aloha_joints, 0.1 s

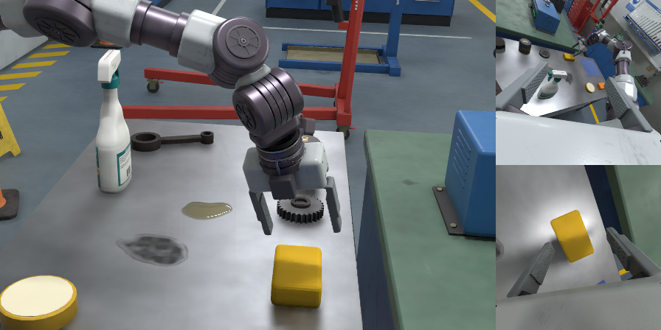R joints -25 109 -14 56 -38 43 -135, 396 -751 113, 37 2 -93, 58 -79 21, 95. L joints 107 36 -51 142 -49 -1 -20, 321 -84 451, 15 -94 -29, -91 -25 33, 104. Torso joints 655. Camera -240 -1372 601, 59 70 -41, 77 -64 3
[1.861, 0.622, -0.888, 2.479, -0.858, -0.023, -0.351, 1.00, -0.439, 1.898, -0.237, 0.971, -0.664, 0.750, -2.353, 0.91, 0.655]

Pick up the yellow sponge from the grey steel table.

[1.862, 0.623, -0.886, 2.480, -0.857, -0.021, -0.349, 1.00, -0.463, 1.896, -0.216, 0.973, -0.663, 0.723, -2.355, 0.91, 0.655]
